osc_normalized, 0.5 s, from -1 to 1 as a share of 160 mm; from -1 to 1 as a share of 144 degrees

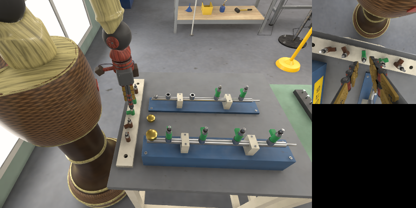R 321 -153 110, 0 0 -100, 9 100 0, 30. Base. Camera 286 -631 631, 19 62 -76, 95 -32 -2

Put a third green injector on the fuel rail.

[0.007, 0.000, -0.235, 0.000, 0.000, 0.000, 0.54, 0.000, 0.000, 0.000]
